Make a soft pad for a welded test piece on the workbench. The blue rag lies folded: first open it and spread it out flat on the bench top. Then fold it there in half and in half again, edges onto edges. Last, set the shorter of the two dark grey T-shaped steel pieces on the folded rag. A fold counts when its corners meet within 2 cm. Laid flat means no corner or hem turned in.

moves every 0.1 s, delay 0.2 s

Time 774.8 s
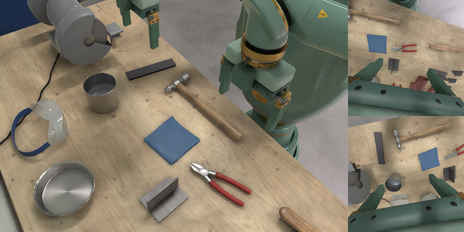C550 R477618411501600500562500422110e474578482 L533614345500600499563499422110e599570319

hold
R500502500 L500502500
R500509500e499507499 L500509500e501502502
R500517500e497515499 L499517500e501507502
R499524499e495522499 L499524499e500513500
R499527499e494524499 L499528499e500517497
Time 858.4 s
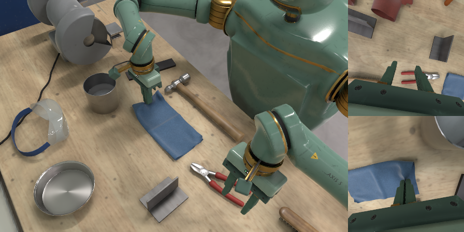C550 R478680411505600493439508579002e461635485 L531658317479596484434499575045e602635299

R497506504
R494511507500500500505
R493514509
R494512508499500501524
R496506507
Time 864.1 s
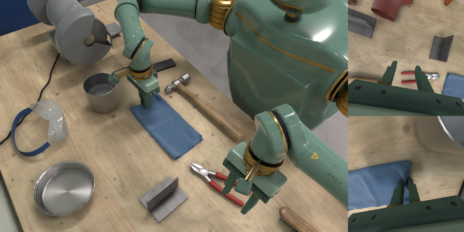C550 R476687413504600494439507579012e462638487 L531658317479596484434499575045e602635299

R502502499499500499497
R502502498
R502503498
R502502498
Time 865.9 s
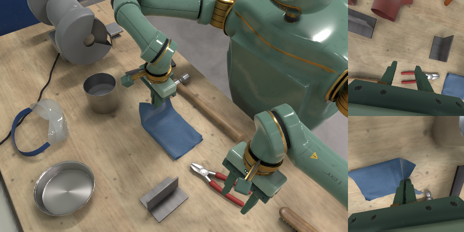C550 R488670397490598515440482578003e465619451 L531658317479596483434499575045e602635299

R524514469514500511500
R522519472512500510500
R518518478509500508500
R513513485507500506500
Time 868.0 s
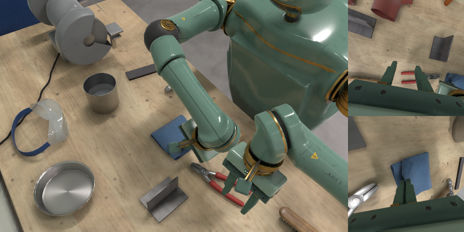C550 R506684373468585542448447567003e490620412 L531658317479596484434499575045e602635299

hold
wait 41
R500499501499500500507
hold
R501500499498500499500
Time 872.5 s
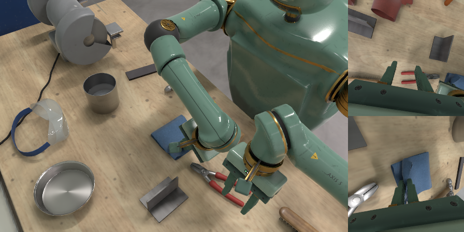C550 R506683373468585542448447567009e490620412 L531658317479596484434499575045e602635299

R505500494493500494500
R508499490487500490500
R509495489485500489500
R508490491487500490500
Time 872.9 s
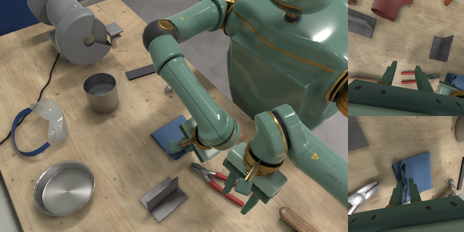C550 R507683371473589536445455571015e486623415 L531658317479596484434499575045e602635299

R503481497490500492500e484504516
R497475505491500493500
R493477510492500494500
R492484511493500495500
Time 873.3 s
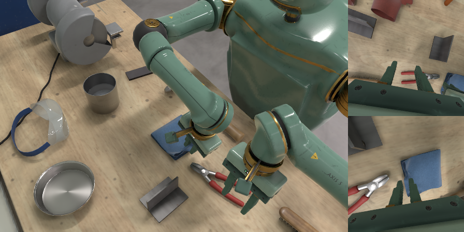C550 R509678368485597519441476577015e479625422 L531658317479596484434498575045e602635299

R495492508496500497500
hold
hold
hold
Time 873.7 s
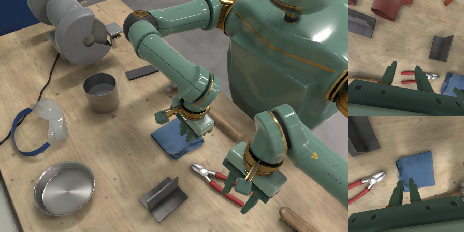C550 R506672372491599511439486578015e474624428 L531658317479596484434499575045e602635299

R497503508498500498496
R493507516497500497492
R489512524495501496500
R488514527494501495495
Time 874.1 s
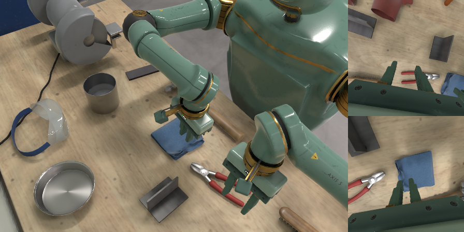C550 R506673374493599509439488579005e471627432 L531658317479596484434498575045e602635299

R489516527495500495500
R491518522496500497500
R495519513
R499517505499500499500
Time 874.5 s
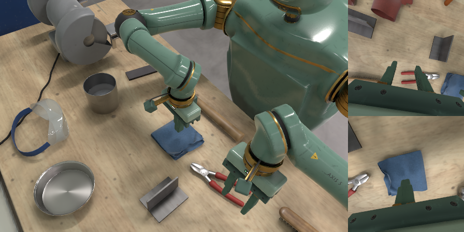C550 R501680384499600502439498579000e464635447 L531658317479596484434499575045e602635299

R501510501
R501503500
hold
hold
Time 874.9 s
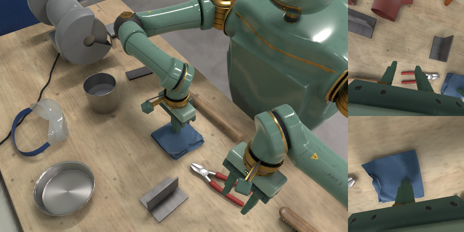C550 R500685387501600500439500579000e463639449 L531658317479596484434499575045e602635299

R500500500
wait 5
R500500501
R500500503
R499501504
R499500504
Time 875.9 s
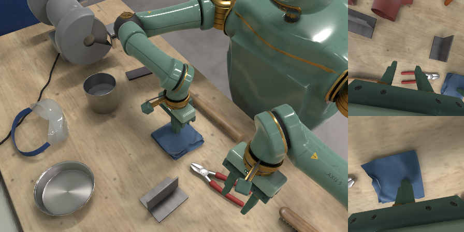C550 R500686387501600500439500579000e463639449 L531658317479596484434499575045e602635299

R499500504
R499500504
R499500504
R499500504
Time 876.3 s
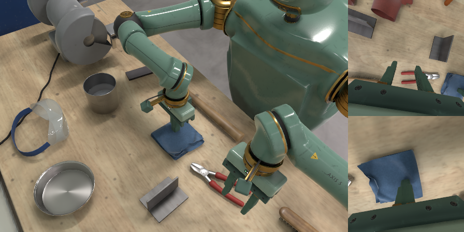C550 R499686388501600500439500579000e463639451 L531658317479596484434499575045e602635299

R499499503
hold
hold
hold
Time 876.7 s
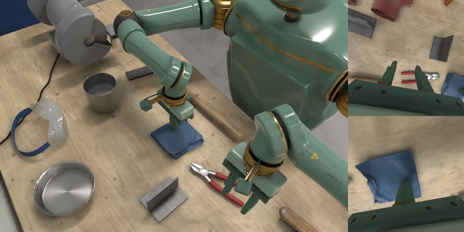C550 R499686389501600500439500579000e462639452 L531658317479596484434499575045e602635299

R500492500
R500484501
R498477505
R494475508
R493478510
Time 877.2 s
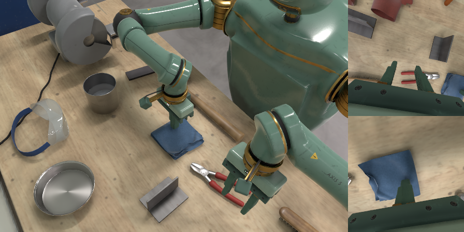C550 R499682390501600500439500579000e462636452 L531658317479596484434499575045e602635299

R494484509
R496491506
hold
hold
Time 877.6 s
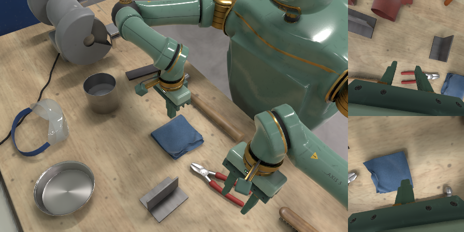C550 R496674393501600500439501579000e462631456 L531658317479596484434499575045e602635299

R501500500
R501501499
R502506496
R504513491
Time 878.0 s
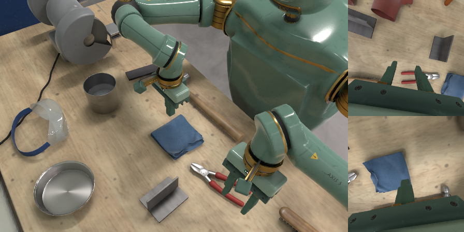C550 R496674393501600500439500579000e462631456 L531658317479596484434499575045e602635299

R506520486
R506523484
R505522489
R503517495
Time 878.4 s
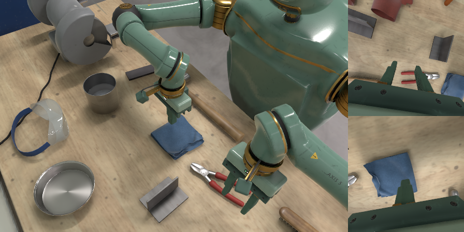C550 R498681388501600500439500579000e463636451 L531658317479596484434499575045e602635299

R501509499
R500503500
hold
hold
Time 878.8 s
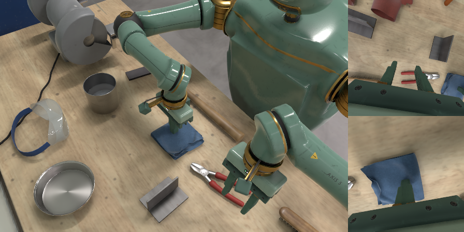C550 R498686387501600500439500579000e463639450 L531658317479596484434499575045e602635299

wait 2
R501500501
R501501501
hold
R500501501
R499501503
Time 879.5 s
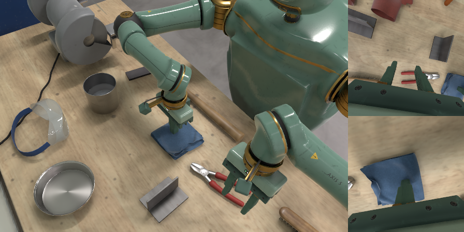C550 R498686387501600500439500579000e463639450 L531658317479596484434499575045e602635299

R499501504
R499501504
R499501504
R499500504
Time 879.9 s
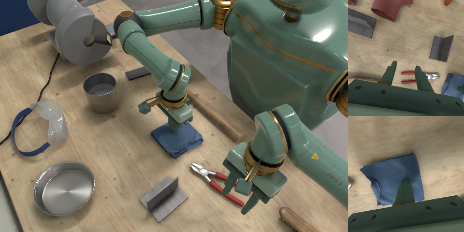C550 R498687388500600500439500579000e463639451 L531658317479596484434499575045e602635299

R499501504
R498501504
R498501504
R499501504
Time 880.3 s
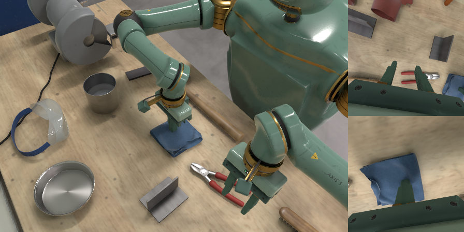C550 R497687389501600500439501579000e462639452 L531658317479596484434499575045e602635299

hold
hold
hold
R501492500500500500514
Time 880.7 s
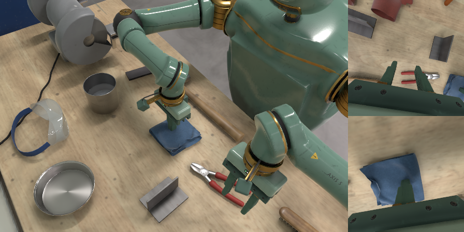C550 R497687390501600500439501579000e462639453 L531658317479596484434499575045e602635299

R502484497500500500536
R504481491500501500500
R506484484501503500536
R505490477501507500500
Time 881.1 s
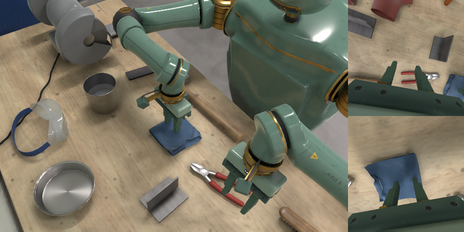C550 R498682388501600500440501580036e463636451 L531658317479596484434499575045e602635299

R504496474500510501521
R502499478500509501500
R502499483499507500500
R501499491499504500500
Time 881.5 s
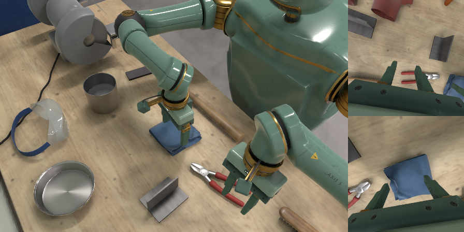C550 R499679379500600501449499586086e466634442 L531658317479596484434499575045e602635299

hold
R500500500
hold
R500501501500500500504
R499506502
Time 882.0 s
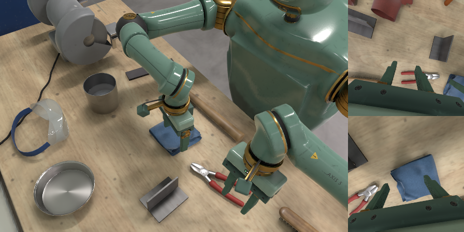C550 R499679376500600500452500588086e467634440 L531658317479596484434499575045e602635299

R498512504
R497515505
R497514504
R499509503
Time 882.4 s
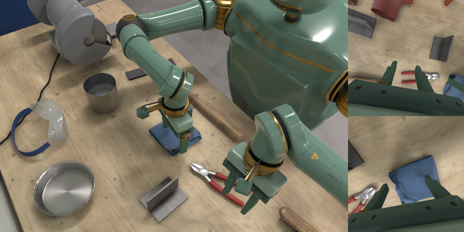C550 R498684377500600500452500588090e466637441 L531658317479596484434499575045e602635299

R500503501499500500503
R500499501499500500503
R500499501500500500495
hold
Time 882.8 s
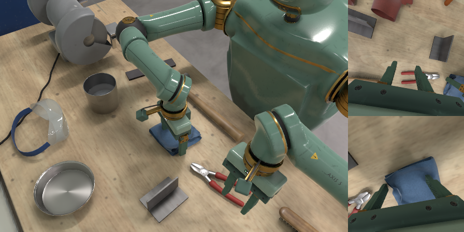C550 R498686378500600500452500588093e465639442 L531658317479596484434499575045e602635299

R501500500
hold
hold
hold
hold
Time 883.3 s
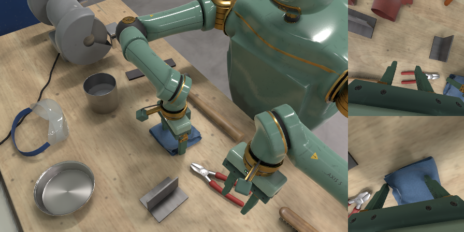C550 R498686378500600500452500588088e466639442 L531658317479596484434499575045e602635299

R500501500
R500502500
R501503501
R500503501500500500495
R500503502
R499502502500500500496
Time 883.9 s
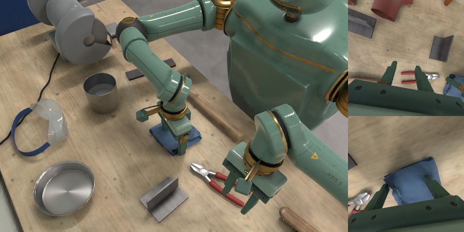C550 R498687378500600500452500588083e466639442 L531658317479596484434499575045e602635299

R499502502
R499502502499500500495
R499502503
R499502503
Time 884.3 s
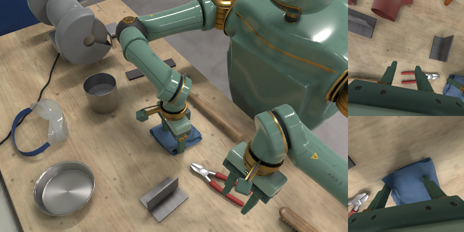C550 R498687379499600501452499588074e465639443 L531658317479596484434499575045e602635299

R499502502500500500500
R500502501501500500500
R500502500501500500500
hold
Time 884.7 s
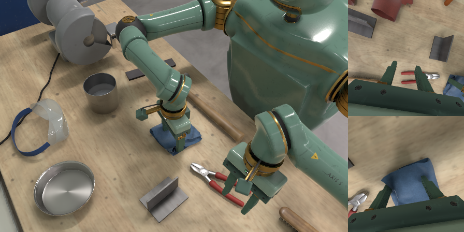C550 R497687379499600501452498588074e465638443 L531658317479596484434499575045e602635299

R500502501500500500500
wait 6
R500502501501500500504
R499502502
R499503502500500500504
R499502502
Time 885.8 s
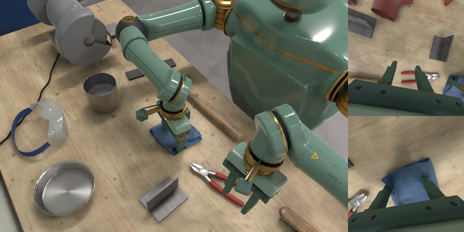C550 R497687379499600502452497588078e465638443 L531658317479596484434499575045e602635299

R499502503500500501503
hold
R499502503
hold
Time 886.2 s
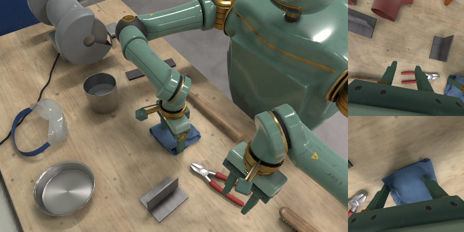C550 R497687380498600502452498588084e465638443 L531658317479596484434499575045e602635299

hold
hold
R500502501501500500504
R499503502
R499502503500500500507
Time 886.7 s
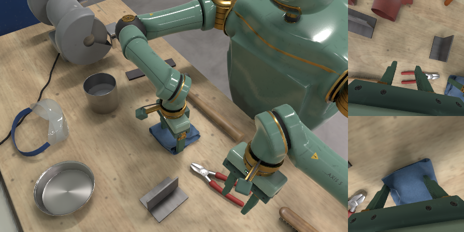C550 R497687380498600502452498588084e465638444 L531658317479596484434499575045e602635299

hold
R499502502
hold
hold
hold
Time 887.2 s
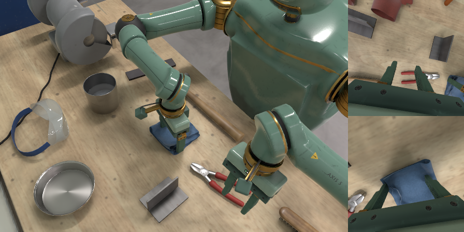C550 R496687381499600502452498588091e465638444 L531658317479596484434499575045e602635299

R502495497
R503488495
R502477497
R501470501500500499500
R499471504499501499500
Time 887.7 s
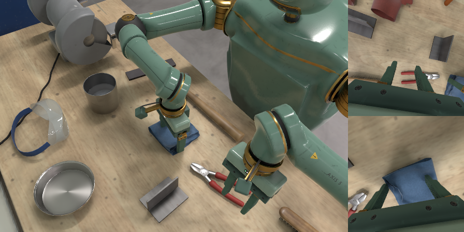C550 R497684379498600502452497588091e465635443 L531658317479596484434499575045e602635299

R498477505499501499500
R498487503499500499500
hold
hold
